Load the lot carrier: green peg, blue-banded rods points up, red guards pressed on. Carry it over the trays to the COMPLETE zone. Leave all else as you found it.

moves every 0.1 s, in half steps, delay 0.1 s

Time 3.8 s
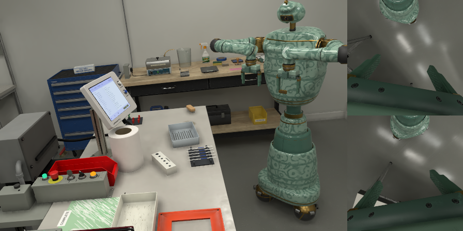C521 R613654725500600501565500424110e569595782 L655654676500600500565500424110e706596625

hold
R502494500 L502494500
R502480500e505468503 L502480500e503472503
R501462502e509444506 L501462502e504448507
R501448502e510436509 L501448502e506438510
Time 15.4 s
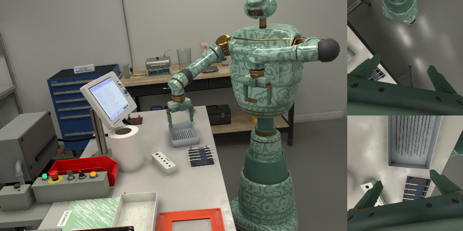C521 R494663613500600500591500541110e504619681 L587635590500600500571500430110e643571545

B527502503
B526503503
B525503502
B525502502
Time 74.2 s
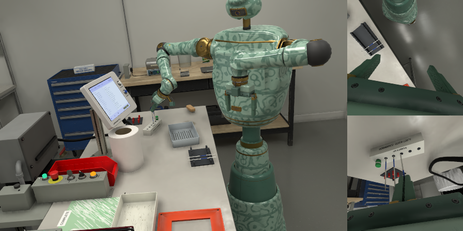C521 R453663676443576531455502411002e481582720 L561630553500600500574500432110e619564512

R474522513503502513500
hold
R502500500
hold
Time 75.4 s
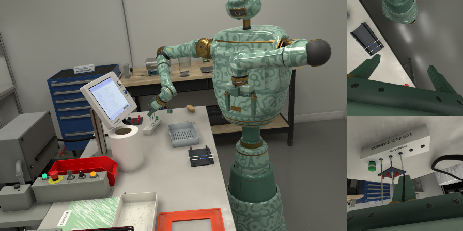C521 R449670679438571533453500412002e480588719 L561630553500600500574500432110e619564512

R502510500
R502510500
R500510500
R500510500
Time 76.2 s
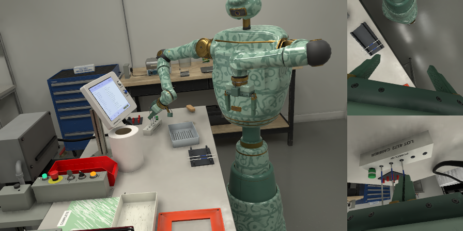C521 R449676679438571533453500412002e480592718 L561630553500600500574500432110e619564512

R500512500
R500512500
R502510500
R502508500
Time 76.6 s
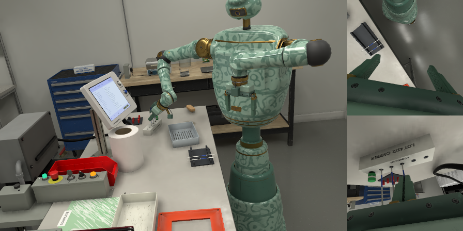C521 R449678679438571534453501412002e480594717 L561630553500600500574500432110e619564512

hold
hold
R500504500
hold
R500500500500500500500
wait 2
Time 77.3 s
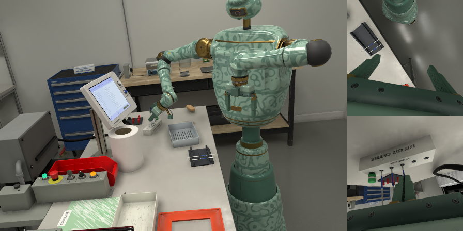C521 R449678679437570534453501412002e480595717 L561630553500600500574500432110e619564512

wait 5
R500500500500500500514
hold
hold
hold
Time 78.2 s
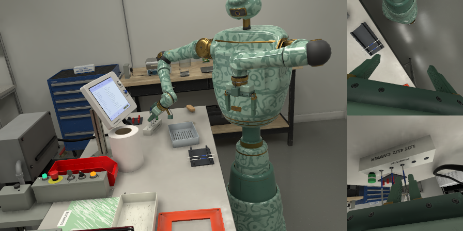C521 R449678679437570534453501412016e480595717 L561630553500600500574500432110e619564512

R502496499
R521486489496498491500
R541476473494496480500
R554482443493494470500
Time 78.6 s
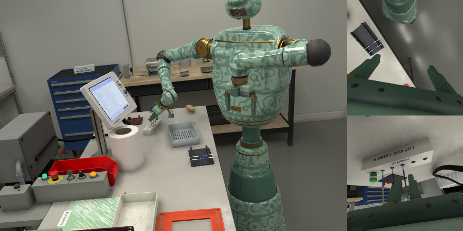C521 R453676676442575531455502411016e480592718 L561630553500600500574500432110e619564512

R558494417492492465503
R560502401490490463500
R561504399490490463500
R562504400491490461500
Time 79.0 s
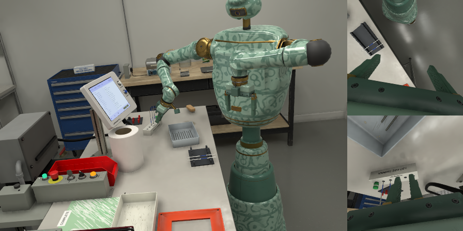C521 R465675658461589523462507408019e478600712 L561630553500600500574500432110e619564512

R562502400491490461500
R561502399490490463500
R563502398490488463500
R562502400490490463500
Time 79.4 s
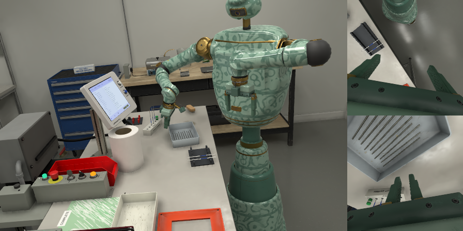C521 R478676636486598515471510405019e475611698 L561630553500600500574500432110e619564512

R562500402490490463500
R562500402490490463500
R562498402490490463500
R562498402491490461500
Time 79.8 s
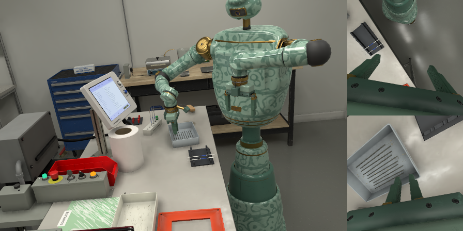C521 R490676618509599509480511403019e475617686 L561630553500600500574500432110e619564512

R562498403490490463500
R562498402490490463500
R562496402490492463500e528532416
R562496403490492463500e534532416
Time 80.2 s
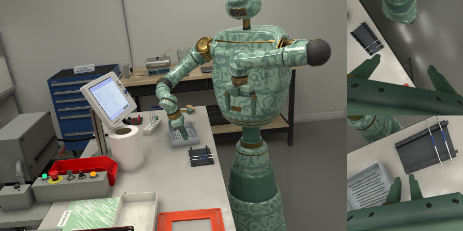C521 R503676597535593505490509401019e477623668 L561630553500600500574500432110e619564512

R561498407490490463500e538526416
R552514420490490463500e544526426
R542532436490492465500
R527546463491494469500
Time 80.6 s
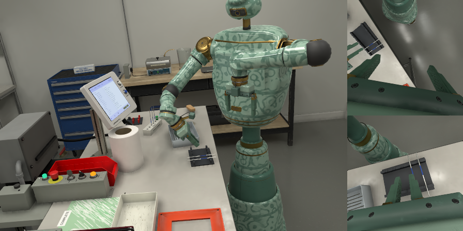C521 R514677578560580503499504400019e485629650 L561630553500600500574500432110e619564512

R514550485491496475500
R505536497495498486500
hold
hold
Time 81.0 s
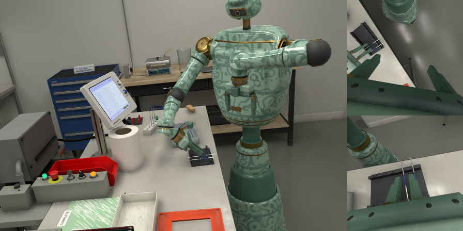C521 R517685575571570502503500400019e493633643 L561630553500600500574500432110e619564512

hold
hold
R501514502
R501528504
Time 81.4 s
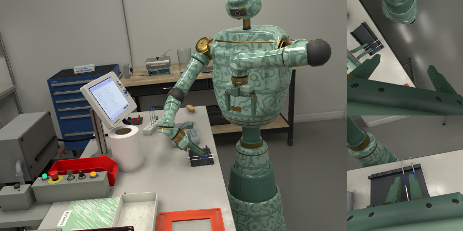C521 R517686575571571502503500400019e493633643 L561630553500600500574500432110e619564512

R503532507
R501526504500498500500
R501516504
R500506502
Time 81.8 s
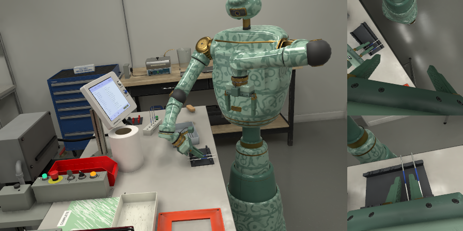C521 R518692576571570503504500400019e495635642 L561630553500600500574500432110e619564512

hold
R500500500500500500481
hold
hold
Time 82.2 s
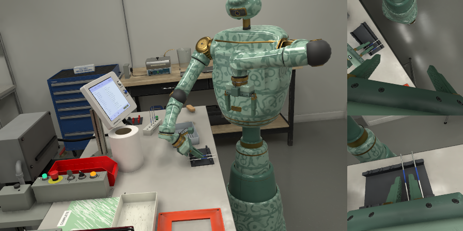C521 R517692576571570503504500400003e495635642 L561630553500600500574500432110e619564512

hold
R502498500
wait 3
R498472501501502506500
R498442501503504513500
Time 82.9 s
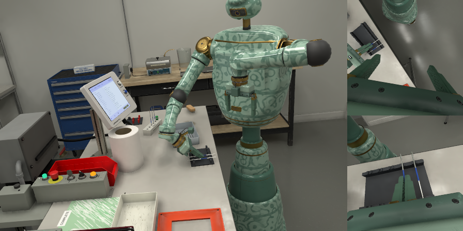C521 R518692576571570503504500400002e495635642 L561630553500600500574500432110e619564512

R492422506505506522500
R486418515508508529500
R472434539509508533500e454466540
R457456562509508533500e454470555
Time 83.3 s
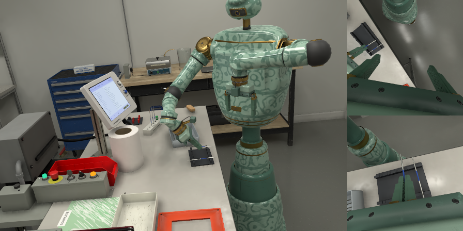C521 R516678577559581502499503400002e487630648 L561630553500600500574500432110e619564512

R446474580511510533500e455468570
R440484591510510535500e459466577
R436488596510510535500e465464580
R438488597510508535500e469462579
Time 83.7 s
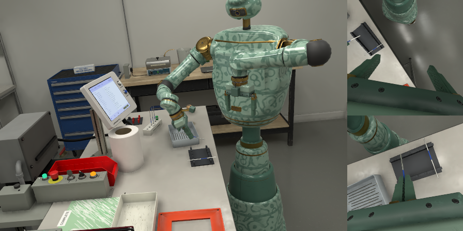C521 R506671592537593503490508401002e478623662 L561630553500600500574500432110e619564512

R436488596510508535500e474458578
R436486596510510535500e480456577
R436486596510510535500e489458575
R436486598510510535500e494458577
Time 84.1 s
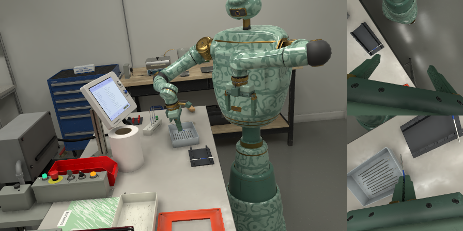C521 R493668612513599507481510402002e472615679 L561630553500600500574500432110e619564512

R436484598510510535500
R436484598510510537500
R436482598510510537500
R438482598512510536500
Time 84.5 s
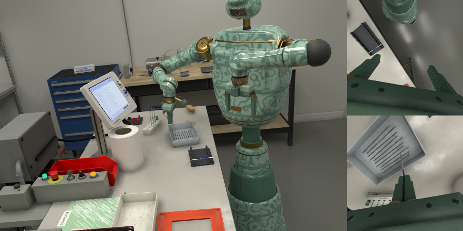C521 R478665635485598514470509405002e472603699 L561630553500600500574500432110e619564512

R438482598512510536500
R438482597510510535500
R439482595508510535500
R437488592510510537500
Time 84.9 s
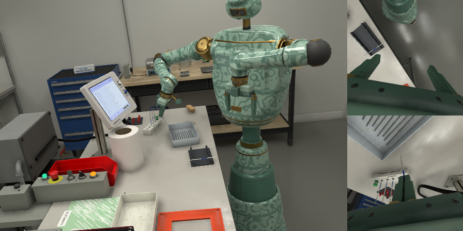C521 R467662652465591522462508408002e475595710 L561630553500600500574500432110e619564512

R436506580510508537500
R434526565508508535500
R440536546508508529500
R452536530505506524500
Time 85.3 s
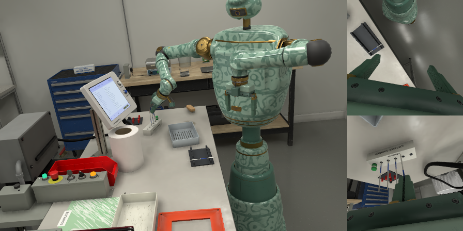C521 R453663669445578530455503411002e479588717 L561630553500600500574500432110e619564512

R474522516503504513500
hold
hold
hold
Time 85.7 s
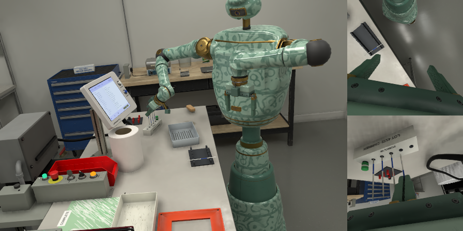C521 R446668673438571534452500412002e479591716 L561630553500600500574500432110e619564512

hold
hold
R500500498
hold
hold
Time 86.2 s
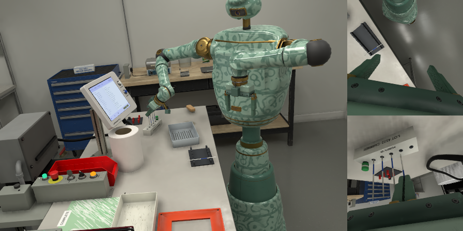C521 R447668673438571534452500412002e479591716 L561630553500600500574500432110e619564512

R500500500
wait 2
R500502500
R498506500
R498510500
R498510500
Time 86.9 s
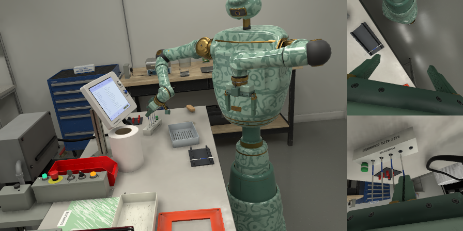C521 R446669673438571534452500412002e478592716 L561630553500600500574500432110e619564512

R498510500
R500510500
R502512500
R502512500
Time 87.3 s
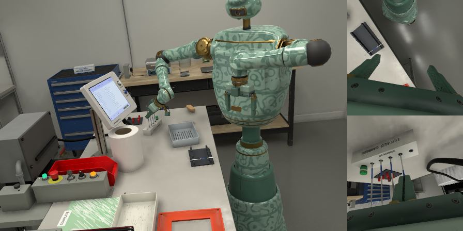C521 R446671673438571534452500412002e478593715 L561630553500600500574500432110e619564512

R500512500
R500510500
R500510500
R502510500
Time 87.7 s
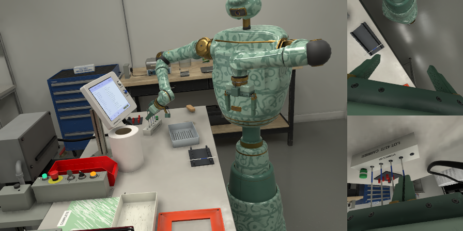C521 R446674673438571534452500412002e478595715 L561630553500600500574500432110e619564512

R502512500
R500510500
R500510500
R500510500
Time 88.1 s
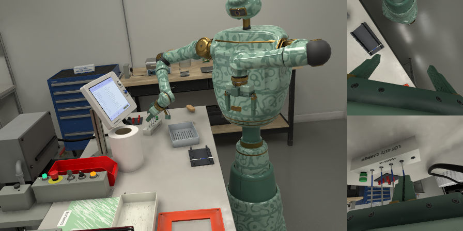C521 R446676673438571534452500412002e478597714 L561630553500600500574500432110e619564512

R500512500
R500510500
R500506500
hold
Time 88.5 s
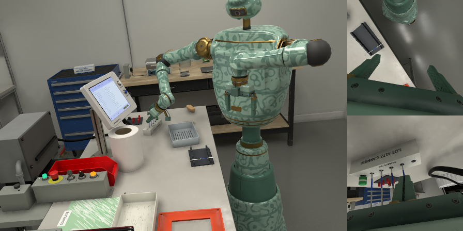C521 R446678673438571534452500412002e478598713 L561630553500600500574500432110e619564512

hold
R500500500
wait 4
R500500500500500500514
hold
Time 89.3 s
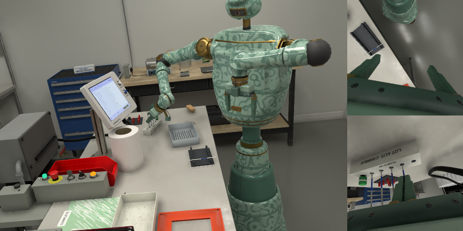C521 R446678673438571534452500412013e478598713 L561630553500600500574500432110e619564512

hold
hold
R512492493499498496500
R534478479497496487500
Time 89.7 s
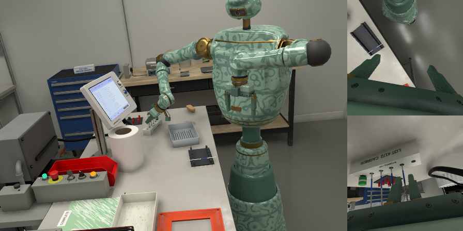C521 R447678672439572533452501412016e478598713 L561630553500600500574500432110e619564512

R551476457493492476500
R560488428491490467500
R565500406492490463503
R565504398493490461500
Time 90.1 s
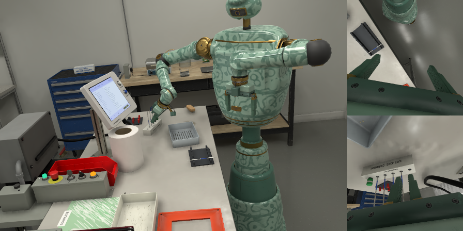C521 R459675659454585526459505409019e477600710 L561630553500600500574500432110e619564512

R562504400491490461500
R564504400490490463500
R564502400490490463500
R564502400490490463500
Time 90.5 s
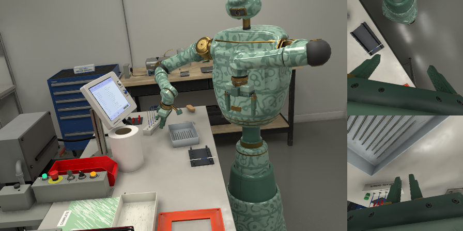C521 R472676638477596518468510406019e474609698 L561630553500600500574500432110e619564512

R565502398491490461500
R565500398491490461500
R564500400490490463500
R566500402490490463500
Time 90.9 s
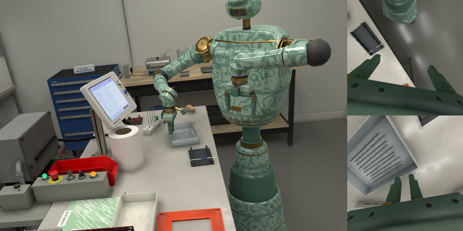C521 R484676619500599512476512404019e473615686 L561630553500600500574500432110e619564512

R566500402490490463500
R564498402490490463500
R566498402490490463500
R564496402490490463500
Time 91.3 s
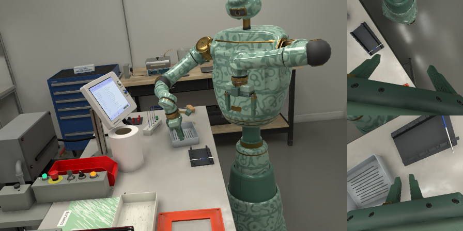C521 R498676598527596507487511401019e475621668 L561630553500600500574500432110e619564512

R564496404490492463500e536528418
R564496404490492465500e544526416
R559508413490490465500
R550524427488490462500
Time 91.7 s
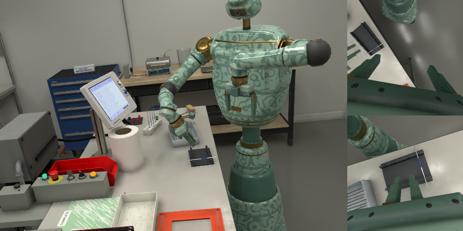C521 R511676577551586504496507400019e482626650 L561630553500600500574500432110e619564512

R536542453490492465500
R520552476492494473500
R508544494494496482500
R502524500
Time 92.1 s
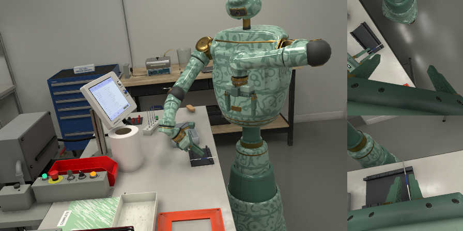C521 R518684568569572503503501400019e493629636 L561630553500600500574500432110e619564512

hold
hold
hold
hold
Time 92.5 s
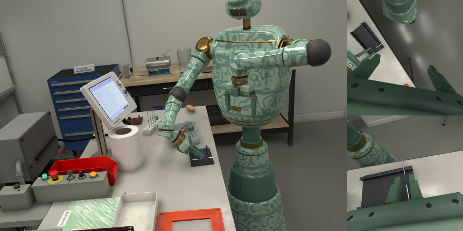C521 R518686568571571502504500400019e495630635 L561630553500600500574500432110e619564512

hold
R500500502
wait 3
R501510502
R501524502
R504528501
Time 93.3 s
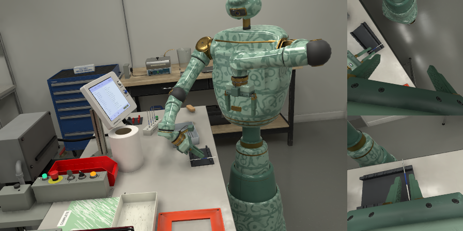C521 R518688569571571502504500400019e495631635 L561630553500600500574500432110e619564512

R504524501
R502514500
hold
hold
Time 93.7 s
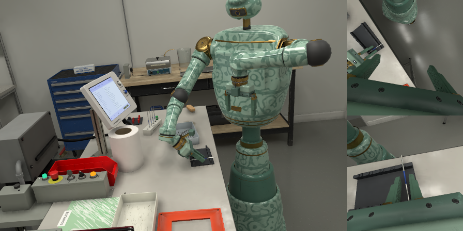C521 R518692569571571503504500400019e497631634 L561630553500600500574500432110e619564512

R500500502500500500481
hold
hold
hold
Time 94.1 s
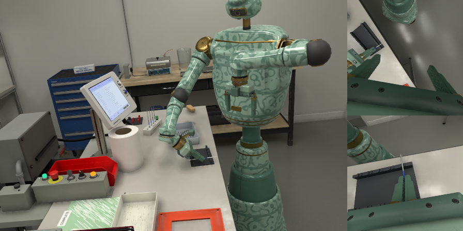C521 R518692569571571502504500400002e497631634 L561630553500600500574500432110e619564512

hold
hold
R498470500503502507500
R496440499503502513500
R493422504505504522500
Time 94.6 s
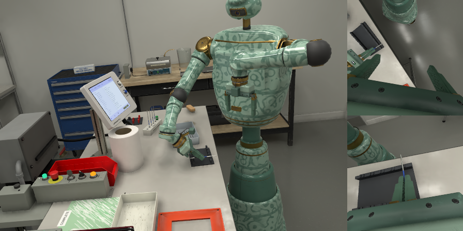C521 R518688569568573502502501400002e496631635 L561630553500600500574500432110e619564512

R488418516508508529500
R472434541509510533500
R454456565509508533500e449474560
R442474583509508533500
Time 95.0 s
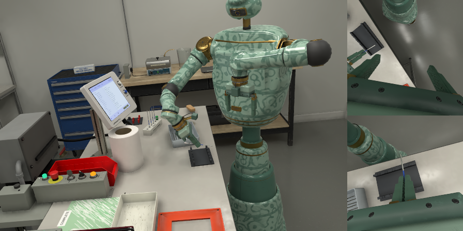C521 R513673574551586502496505400002e485626643 L561630553500600500574500432110e619564512

R438484590510508535500
R435488594510510535500
R435488594510510535500e468468577
R435488596510510535500e474468576
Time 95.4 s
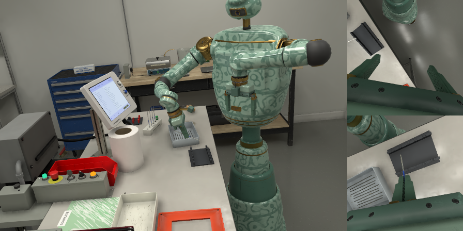C521 R498669595525597505486509401002e474618663 L561630553500600500574500432110e619564512

R435486596510508535500e476464577
R433486595510508535500e480462575
R433486595510510535500e487460575
R434484598510510535500e493460574
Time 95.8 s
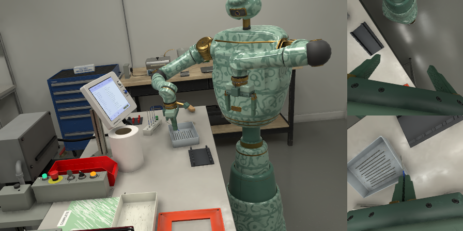C521 R485667615500599511477510403002e470610680 L561630553500600500574500432110e619564512

R435484596510510535500e499462574
R435484596510510535500
R434482598510510535500
R434482598510510535500
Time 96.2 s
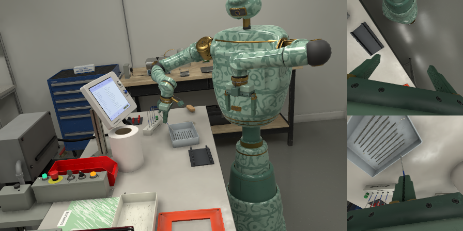C521 R471663635476596518467509406002e471602696 L561630553500600500574500432110e619564512

R434482598510510535500
R436482596510508537500
R435486592510508537500
R432506581508510535500
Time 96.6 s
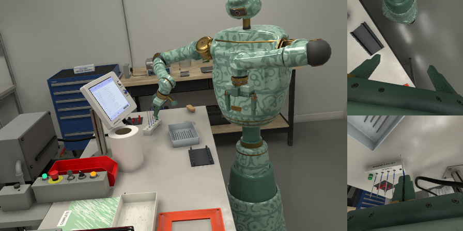C521 R457660655454585526459506409002e475593710 L561630553500600500574500432110e619564512

R431526566508510535500
R438536547507508530500
R452536530507506524500
R474522514
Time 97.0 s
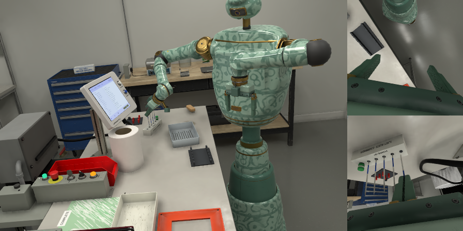C521 R445665665440573533453501412002e476593712 L561630553500600500574500432110e619564512

R493508504501500504500
R500500500
hold
hold
hold
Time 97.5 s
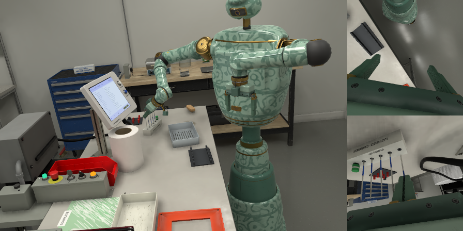C521 R443667666438571534453500412002e476595711 L561630553500600500574500432110e619564512

R500500498
hold
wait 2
R502502500
R502506500
